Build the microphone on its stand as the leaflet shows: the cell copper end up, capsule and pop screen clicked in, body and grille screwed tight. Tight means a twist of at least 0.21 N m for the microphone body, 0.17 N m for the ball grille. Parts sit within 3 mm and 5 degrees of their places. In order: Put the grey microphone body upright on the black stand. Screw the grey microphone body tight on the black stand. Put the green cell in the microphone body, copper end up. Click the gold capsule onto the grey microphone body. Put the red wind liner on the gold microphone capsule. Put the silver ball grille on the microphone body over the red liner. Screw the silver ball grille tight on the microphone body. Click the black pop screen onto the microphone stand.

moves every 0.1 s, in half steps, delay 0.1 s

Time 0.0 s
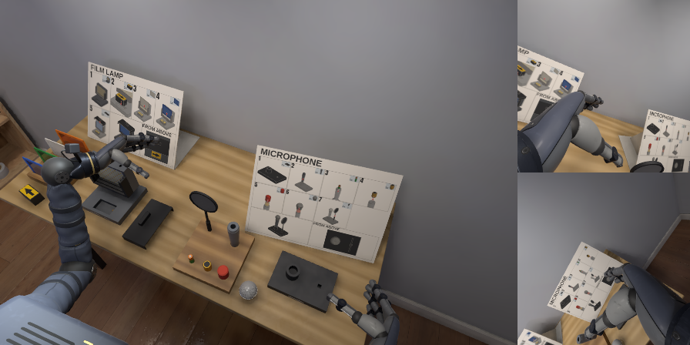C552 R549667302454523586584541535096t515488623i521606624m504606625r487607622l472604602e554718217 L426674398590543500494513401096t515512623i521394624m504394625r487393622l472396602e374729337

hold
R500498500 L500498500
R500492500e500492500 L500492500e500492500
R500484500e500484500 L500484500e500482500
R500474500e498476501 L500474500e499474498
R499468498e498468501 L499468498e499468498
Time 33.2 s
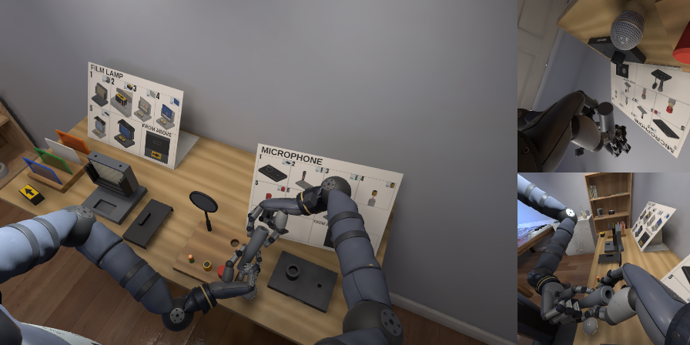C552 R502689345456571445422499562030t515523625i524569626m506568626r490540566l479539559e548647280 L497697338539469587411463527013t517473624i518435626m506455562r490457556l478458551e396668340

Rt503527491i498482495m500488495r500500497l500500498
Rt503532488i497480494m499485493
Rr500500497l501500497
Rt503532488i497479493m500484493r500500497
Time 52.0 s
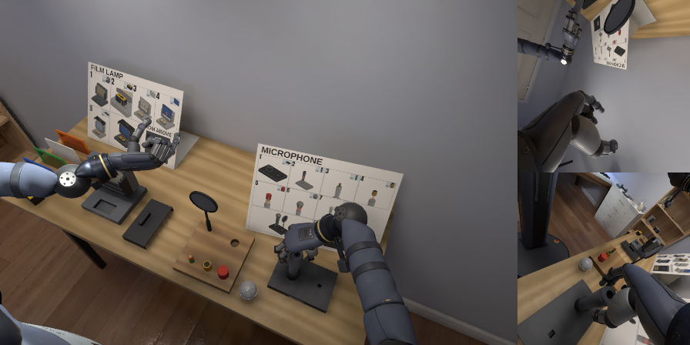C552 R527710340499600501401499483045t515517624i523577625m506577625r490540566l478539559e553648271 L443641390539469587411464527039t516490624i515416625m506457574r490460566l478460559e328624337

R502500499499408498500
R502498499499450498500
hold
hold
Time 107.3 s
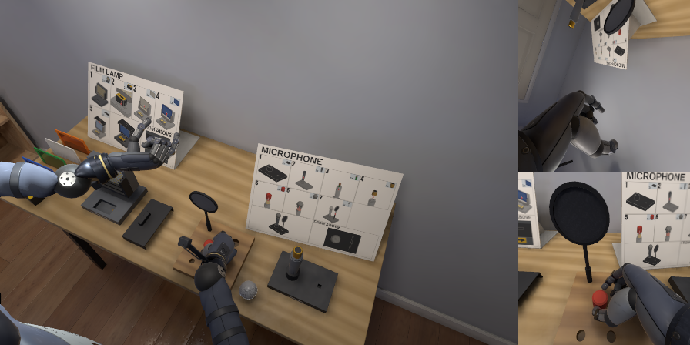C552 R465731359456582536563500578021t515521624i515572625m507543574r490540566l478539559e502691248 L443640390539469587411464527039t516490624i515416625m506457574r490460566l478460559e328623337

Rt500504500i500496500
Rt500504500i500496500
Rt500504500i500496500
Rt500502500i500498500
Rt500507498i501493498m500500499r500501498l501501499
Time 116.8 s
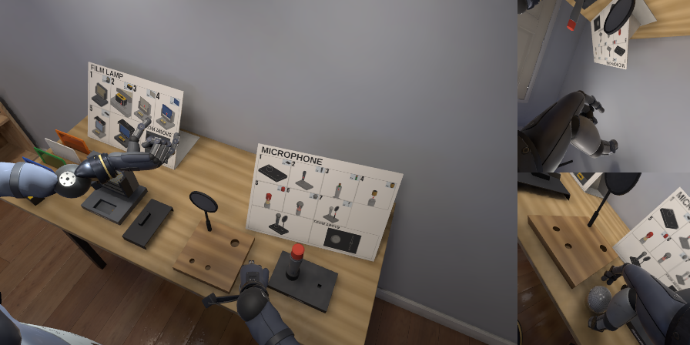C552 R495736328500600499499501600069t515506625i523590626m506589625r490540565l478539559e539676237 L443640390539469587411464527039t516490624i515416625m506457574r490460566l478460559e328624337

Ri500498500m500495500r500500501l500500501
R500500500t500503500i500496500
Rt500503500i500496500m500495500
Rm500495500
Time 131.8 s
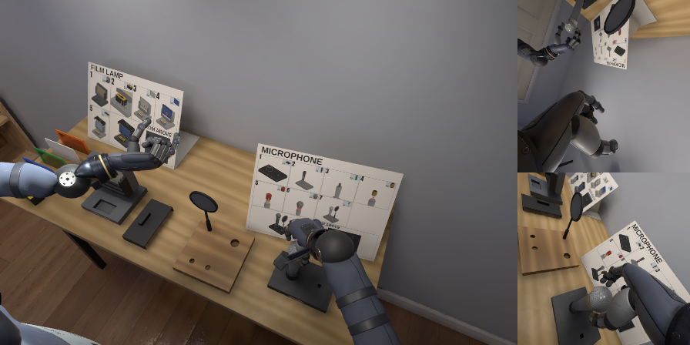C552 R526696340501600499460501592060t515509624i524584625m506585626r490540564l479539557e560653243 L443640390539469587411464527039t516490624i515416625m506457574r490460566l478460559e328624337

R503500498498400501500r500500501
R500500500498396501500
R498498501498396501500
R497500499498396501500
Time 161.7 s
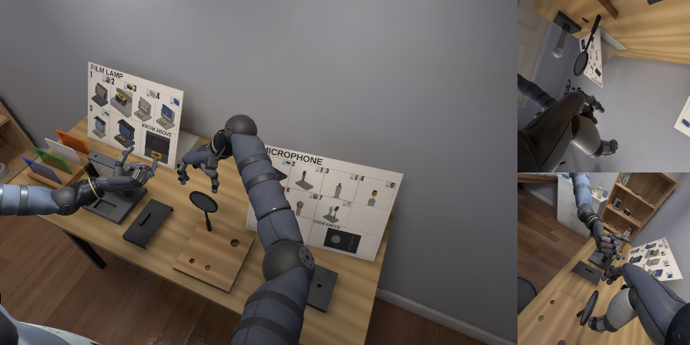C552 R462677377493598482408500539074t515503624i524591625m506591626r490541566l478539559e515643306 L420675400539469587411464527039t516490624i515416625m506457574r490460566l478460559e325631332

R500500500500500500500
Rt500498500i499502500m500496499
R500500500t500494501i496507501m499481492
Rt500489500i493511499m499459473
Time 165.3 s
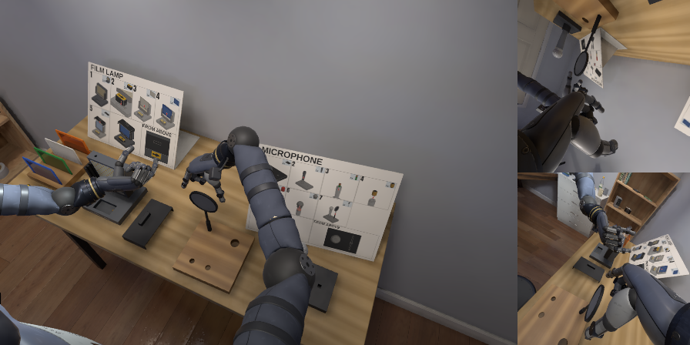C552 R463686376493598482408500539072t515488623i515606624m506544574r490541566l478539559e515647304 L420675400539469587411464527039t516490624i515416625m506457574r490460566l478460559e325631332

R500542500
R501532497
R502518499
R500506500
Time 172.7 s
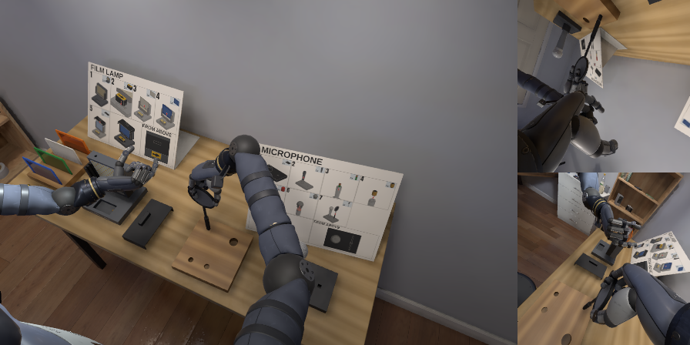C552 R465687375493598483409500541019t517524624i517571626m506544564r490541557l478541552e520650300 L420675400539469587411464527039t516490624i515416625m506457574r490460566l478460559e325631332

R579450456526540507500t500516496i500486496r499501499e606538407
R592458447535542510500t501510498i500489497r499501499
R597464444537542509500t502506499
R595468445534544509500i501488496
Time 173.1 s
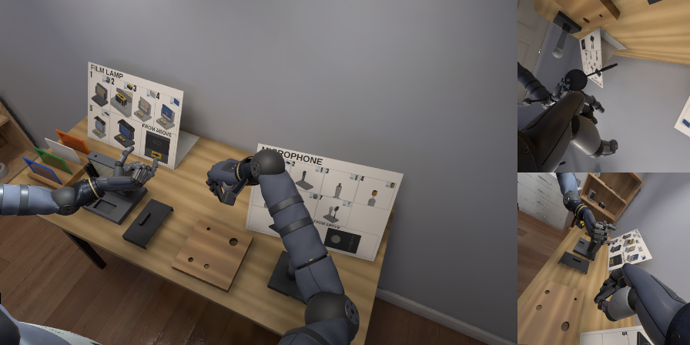C552 R480678368487599504423487562000t515541620i517562623m507545561r490543556l478542551e537657284 L420675400539469587411464527039t516490624i515416625m506457574r490460566l478460559e325631332

R598468445524546508500
R603466445512548507500
R606466447504548507500
R608468446503548508500t503510497i500486496
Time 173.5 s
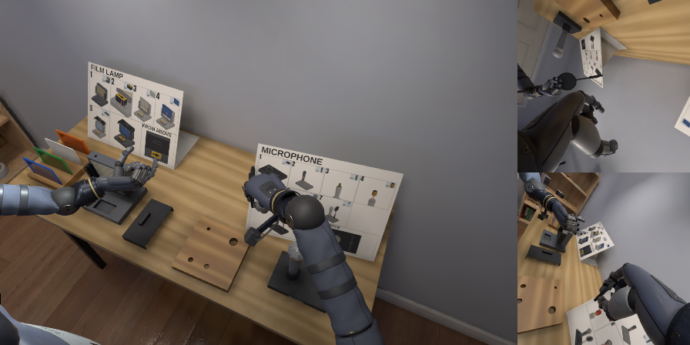C552 R505669355488595528454469583000t514542621i518561623m507545561r490543556l478542551e553660252 L420675400539469587411464527039t516490624i515416625m506457574r490460566l478460559e325631332

R608474446501548509500
R608482446498548508500
R606496450488548510500
R602516455477548515500i502486495
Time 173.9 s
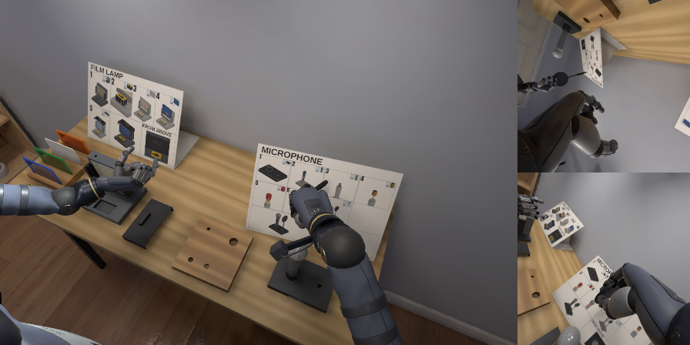C552 R529664344492595532489468594000t514543621i516561624m507544560r490543556l478542551e559655234 L420675399539469587411464527039t516490624i515416625m506457574r490460566l478460559e325631332

R591544464469546518500
R573566474467542519500
R550576482472538519500t502507497i501486495
R528576489480534513500
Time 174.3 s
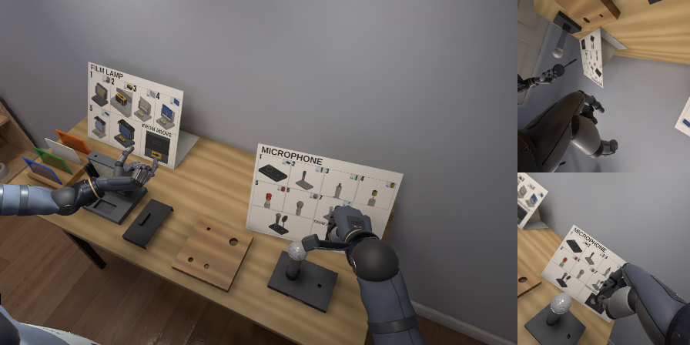C552 R545673336488598516520487597000t514544621i517561623m507544561r490543556l478542551e560653230 L420675399539469587411464527039t516490624i515416625m506457574r490460566l478460559e325631332

R511564495487528506500
R503548498494520502500
R500526500498510501500
Rt503507497i501487496
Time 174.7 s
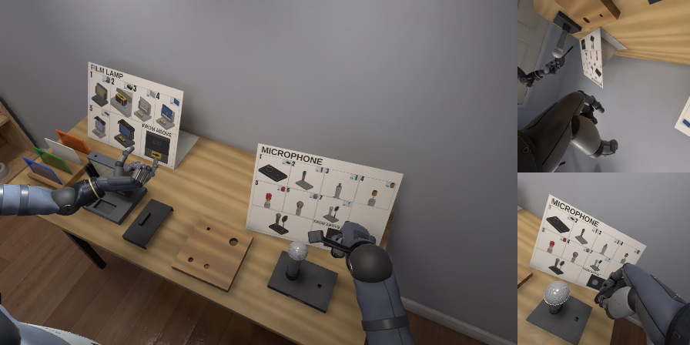C552 R549687335483598508542500591000t513544620i517560623m507544561r490543556l478542551e557658230 L420675400539469587411464527039t516490624i515416625m506457574r490460566l478460559e325631332

hold
hold
R499496498499498498500
R498494494498496501500
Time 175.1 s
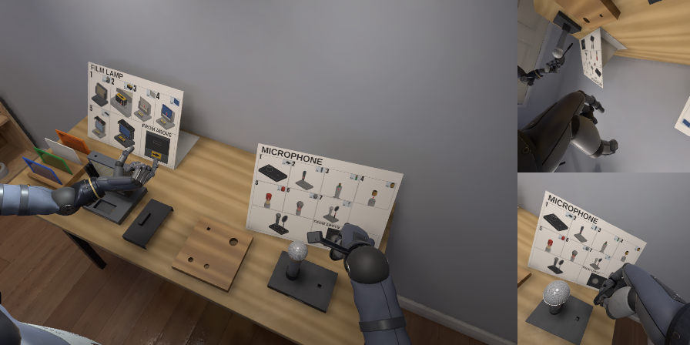C552 R549687335483598508542500591000t513546619i518559623m507544560r490543556l478542551e557658230 L420675400539469587411464527039t516490624i515416625m506457574r490460566l478460559e325631332

R497492492497494507500
R495490489497490509500
R493486486495488510500
R492484484492486513500
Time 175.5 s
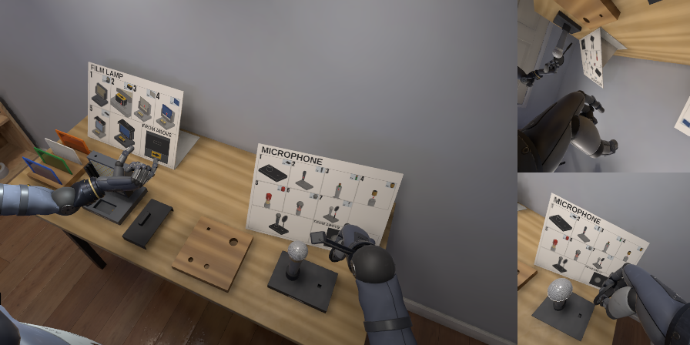C552 R548686333478597505536504593000t513546619i518559623m507544560r490543556l478542551e558655229 L420675400539469587411464527039t516490624i515416625m506457574r490460566l478460559e325631332

R492484484491484515500t504505498
R492484484492482517500
R493482486492480517500
R494482487490480518500
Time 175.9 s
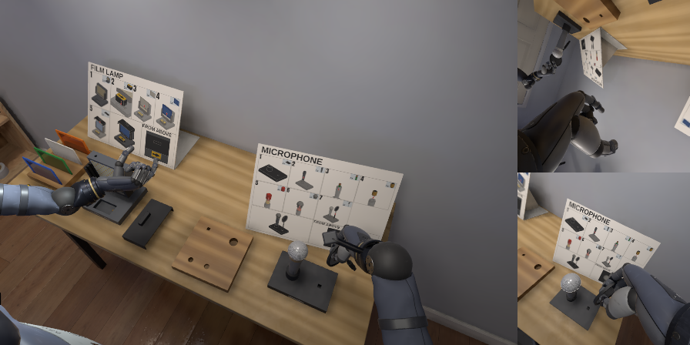C552 R546682329468595497525512596000t513546619i518559623m507544560r490543556l478542551e560653229 L420675400539469587411464527039t516490624i515416625m506457574r490460566l478460559e325631332

R495484489489478519500
R495488489489478519500
R497492492490478518500
R498496494490480518500
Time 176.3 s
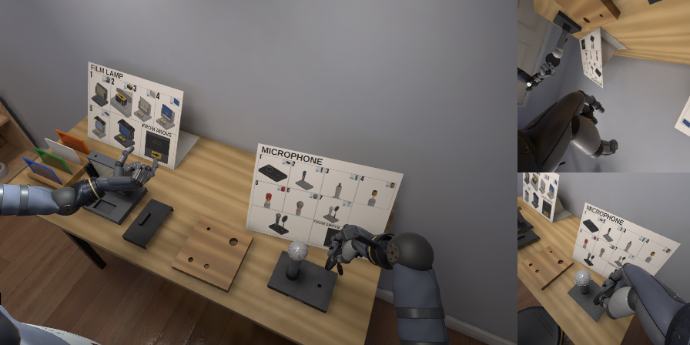C552 R544679326456588482505523597000t513546619i518559623m507544560r490543556l478542551e561652235 L420675400539469587411464527039t516490624i515416625m506457574r490460566l478460559e325631332

R498500497490480518500
R500504500492482517500
R504506502492482517500
R507506503493484514500
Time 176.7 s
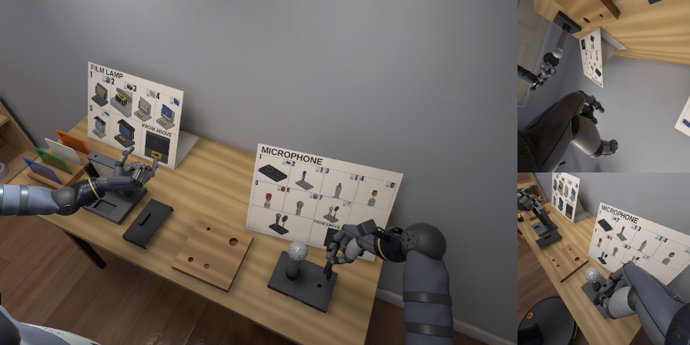C552 R544679325448580469487528595000t513546619i518559623m507544560r490543556l478542551e560653242 L420675400539469587411464527039t516490624i515416625m506457574r490460566l478460559e325631332

R508506505493488512500
R509506506495490508500
R509504503496492505500
R507504503498496504500
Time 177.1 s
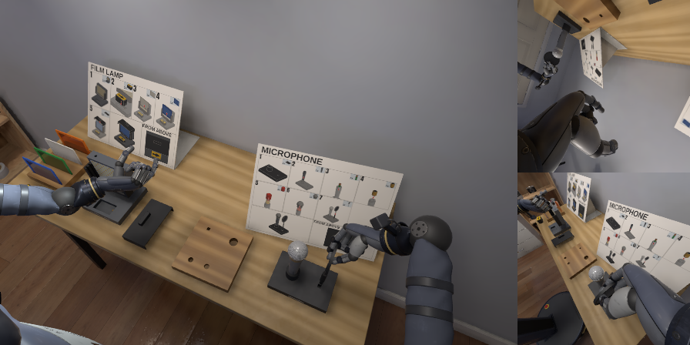C552 R545680325445574461476531592000t513546619i518559623m507544560r490543556l478542551e559653248 L420675400539469587411464527039t516490624i515416625m506457574r490460566l478460559e325631332

hold
hold
hold
R498506501499500498500
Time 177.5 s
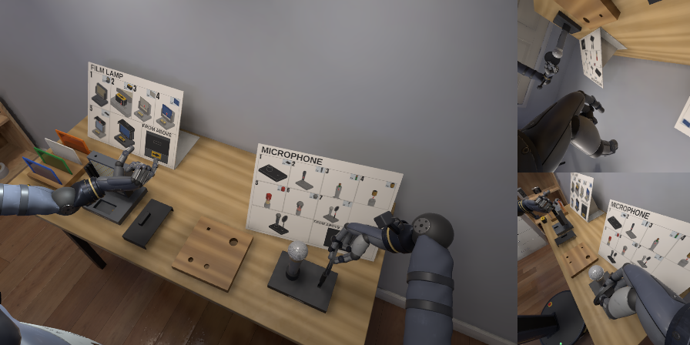C552 R546680326444573460474531591000t513546619i518559623m507544560r490543556l478542551e559653249 L420675400539469587411464527039t516490624i515416625m506457574r490460566l478460559e325631332

R495512503
R495516503497500499500
R497516499
hold
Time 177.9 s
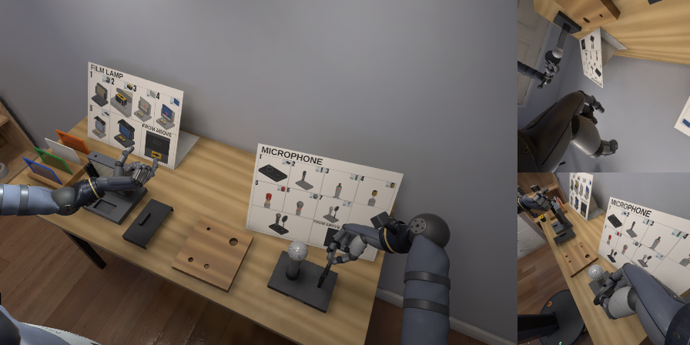C552 R545682326445572459475533591000t513546619i518559623m507544560r490543556l478542551e559653249 L420675400539469587411464527039t516490624i515416625m506457574r490460566l478460559e325631332

R500502500
R500500500
hold
hold
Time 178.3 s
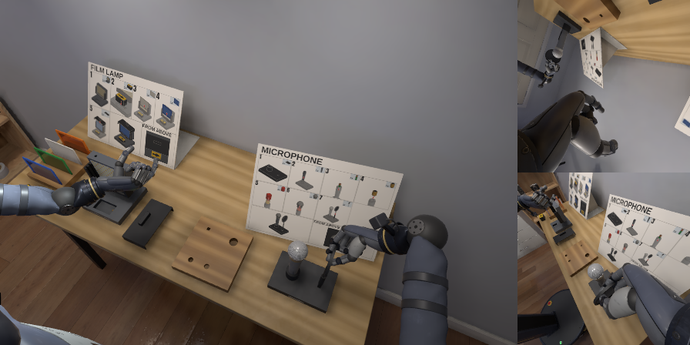C552 R545684326445572458475533591000t513546619i518559623m507544560r490543556l478542551e558654249 L420675399539469587411464527039t516490624i515416625m506457574r490460566l478460559e325631332

R498500501
R497502499
R497506499
R500510500
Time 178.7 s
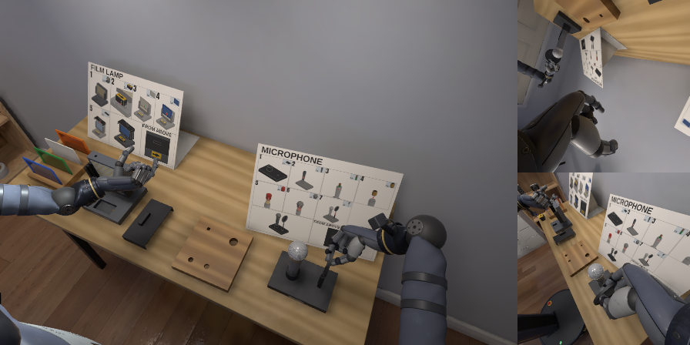C552 R545684326445572458475533591000t513546619i518559623m507544560r490543556l478542551e558654249 L420675400539469587411464527039t516490624i515416625m506457574r490460566l478460559e325631332

R500512500
R500510500
hold
hold
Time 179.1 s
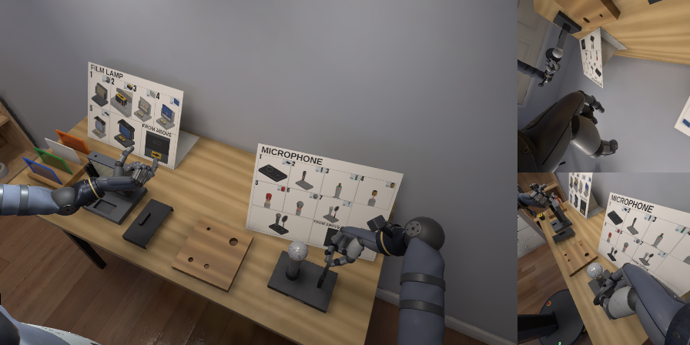C552 R545686326445573459475533591000t513546619i518558623m507544560r490543556l478542551e558654249 L420675399539469587411464527039t516490624i515416625m506457574r490460566l478460559e325631332

hold
R502500499
R502496499
hold
R503496501
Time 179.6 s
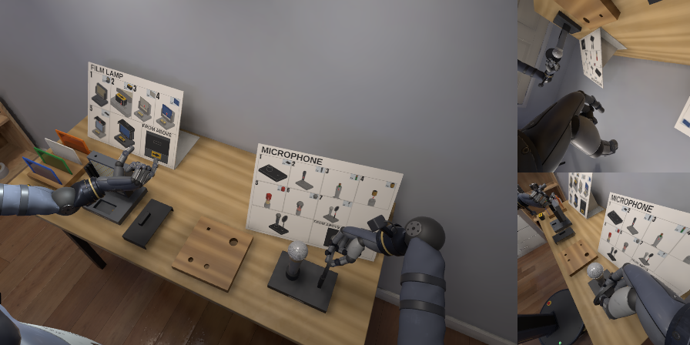C552 R545685326445572458475533591000t513546619i518558623m507544560r490543556l478542551e558654249 L420675400539469587411464527039t516490624i515416625m506457574r490460566l478460559e325631332

hold
hold
hold
hold
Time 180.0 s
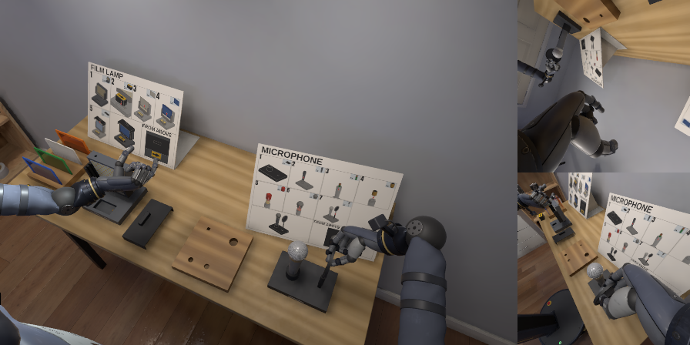C552 R545685326445572458475533591000t513546619i518558623m507544560r490543556l478542551e558654249 L420675400539469587411464527039t516490624i515416625m506457574r490460566l478460559e325631332

R499500503t504504499
R499502503
R500506500
R500510500
R500510500
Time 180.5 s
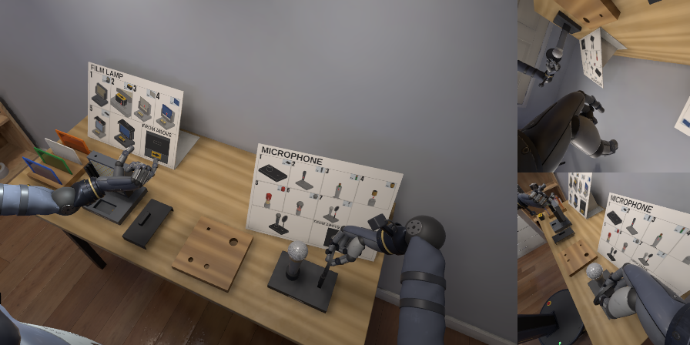C552 R545686327445572458475533591000t513546620i518558623m507544560r490543556l478542551e558654250 L420675400539469587411464527039t516490624i515416625m506457574r490460566l478460559e325631332

hold
hold
hold
R499502498
R499506498
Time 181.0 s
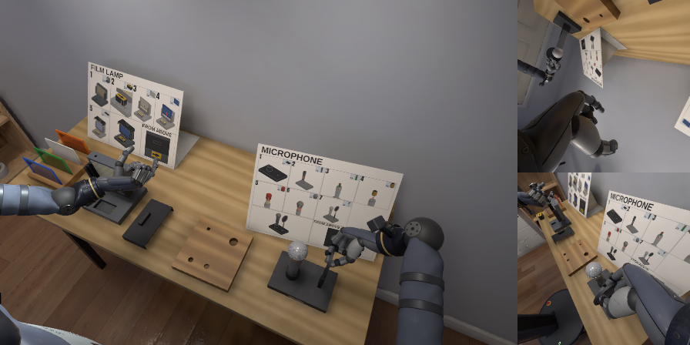C552 R545687327445572458475533591000t513546620i518559623m507544560r490543556l478542551e557655250 L420675400539469587411464527039t516490624i515416625m506457574r490460566l478460559e325631332

R500510500
R500512500
R500512500
R500510500
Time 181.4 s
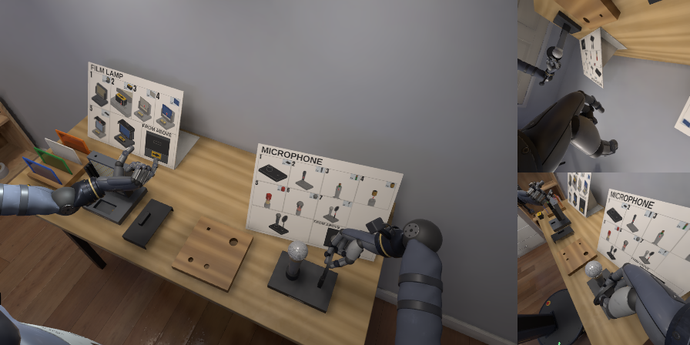C552 R545689327445572458475533591000t513546620i518559623m507544560r490543556l478542551e557655250 L420675400539469587411464527039t516490624i515416625m506457574r490460566l478460559e325631332

R500510500
hold
hold
hold
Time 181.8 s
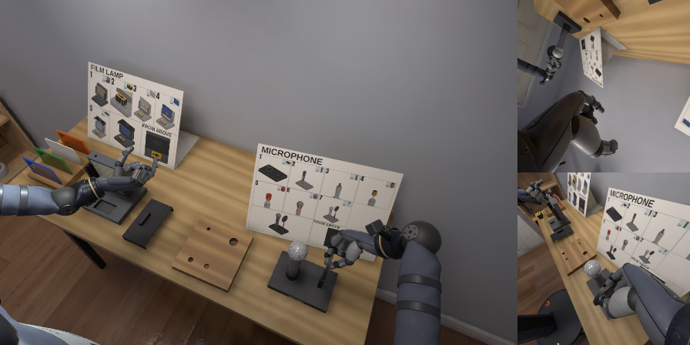C552 R545690327445573459475532591000t513546620i518558623m507544560r490543556l478542551e557656250 L420675399539469587411464527039t516490624i515416625m506457574r490460566l478460559e325631332

R499500498
R499496498t504505498
Rt504502499i500492497
R499496498t504500500i499494498
Rt504499501
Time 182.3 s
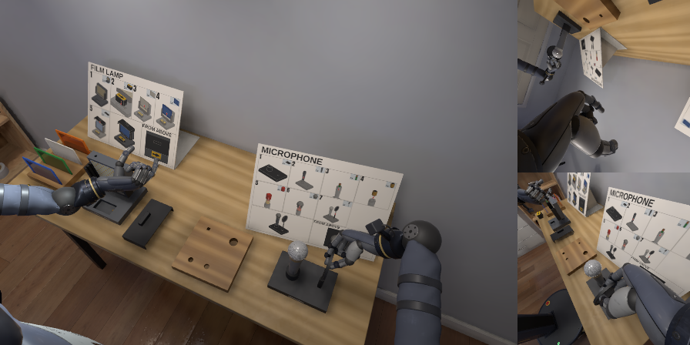C552 R545690327445572458475533591000t513546620i517559623m507544560r490543556l478542551e557656250 L420675400539469587411464527039t516490624i515416625m506457574r490460566l478460559e325631332

Rt504501500i500492497
Rt503501500i500493498m500501501
R502498499t501500500i500498500m500500501
R503500498t500499500i500501500m499500500
Rt501497500i500502500m499500500
R502496499t501496500i500503500
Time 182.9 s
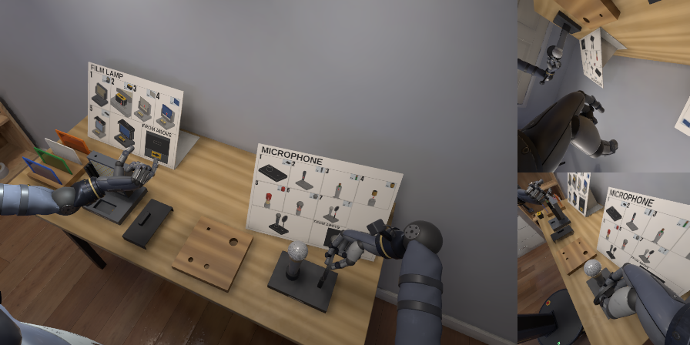C552 R546690326445572458475533591000t512545620i517562623m507544560r490543556l478542551e557655250 L420675400539469587411464527039t516490624i515416625m506457574r490460566l478460559e325631332

R501478497t501495501i500504500
R501454497t502476504i499516502m500499507r500498504l500498504
R506432491500504500500t503461503i498528501r500499504l500499503
R514420481500510500500t502471502i498525500m500500509r500500505l501498505
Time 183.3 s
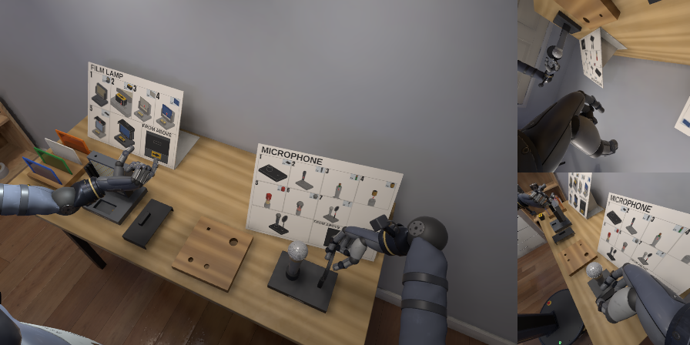C552 R546681325444572459476533591024t514522624i516579626m507543566r490541559l478540554e559653249 L420675400539469587411464527039t516490624i515416625m506457574r490460566l478460559e325631332

R528424463500520500500t501487501i499508500m500500506r500499505l501500503
R539436443500528500500i499496500m499500506r500499505l500500503
R547444433500532500500r500499503l500500502
R549450429500532500500i500497500r500500502
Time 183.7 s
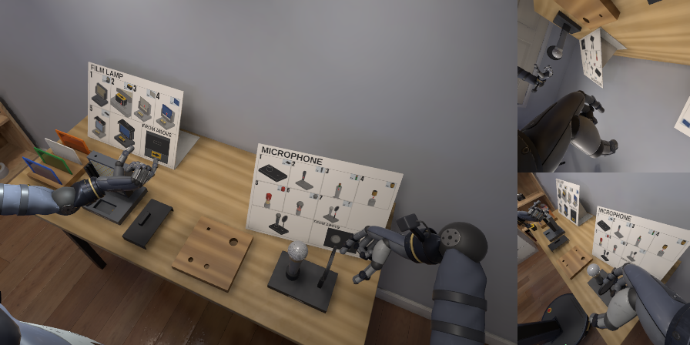C552 R554666315438573471494533594041t515509625i515586625m506543573r490540565l478540557e564646234 L420675400539469587411464527039t516490624i515416625m506457574r490460566l478460559e325631332

R546456434499530503500l501500501
R539460443499526503500l501500501
R530468459500520500500
R522478471500514500500l500499501
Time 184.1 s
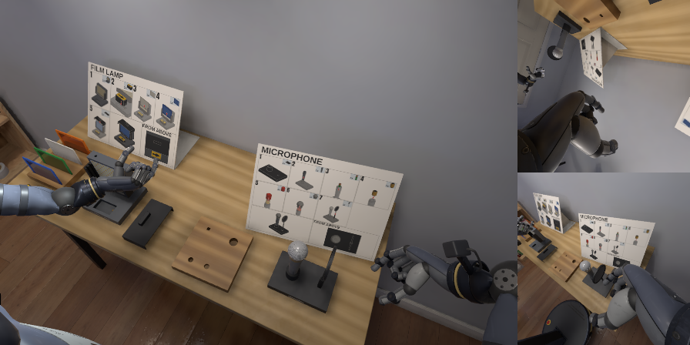C552 R562658304433573483511533594040t515509625i515585625m506543574r490541566l479540559e566639220 L420675399539469587411464527039t516490624i515416625m506457574r490460566l478460559e325631332

R511488483
R504496495
hold
hold
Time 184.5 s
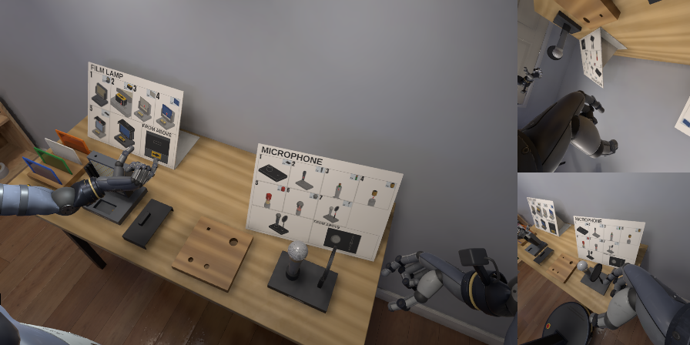C552 R564656302433572486515533593040t515509625i515585625m506543574r490540566l478539559e566635214 L420675399539469587411464527039t516490624i515416625m506457574r490460566l478460559e325631332

hold
hold
hold
hold
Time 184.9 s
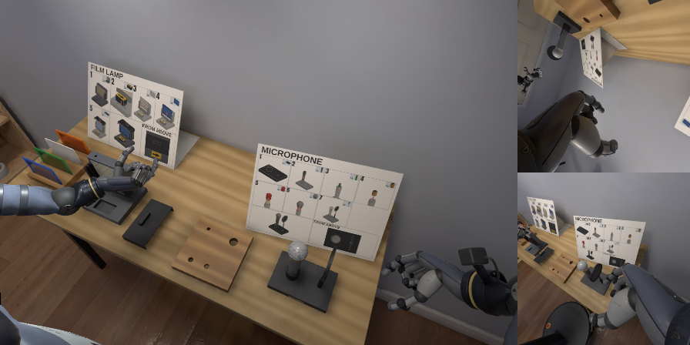C552 R564656302433572485515533593040t515509625i515585625m506543574r490540566l478539559e566635214 L420675399539469587411464527039t516490624i515416625m506457574r490460566l478460559e325631332

hold
hold
hold
hold
